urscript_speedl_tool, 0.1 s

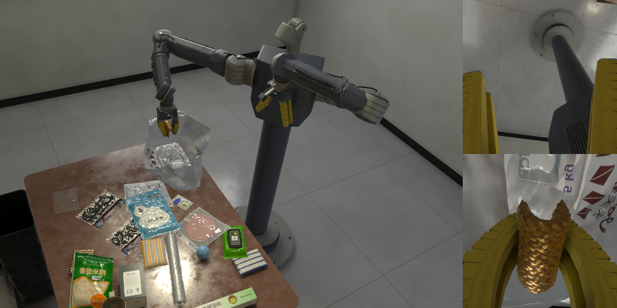R -197 1303 1622, 6 100 2, -91 6 -41, 29. L 262 953 1334, 0 100 0, -75 0 66, 110. Camera 1456, 6 66 75, 100 -9 0

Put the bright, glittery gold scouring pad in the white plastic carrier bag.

speedl(in_tool([-0.028, 0.005, 0.224, -0.14, 0.00, 0.00]), a=5) # right
rq_move(190) # right
speedl(in_tool([0.000, 0.000, 0.000, 0.00, 0.00, 0.00]), a=5) # left
rq_move(0) # left
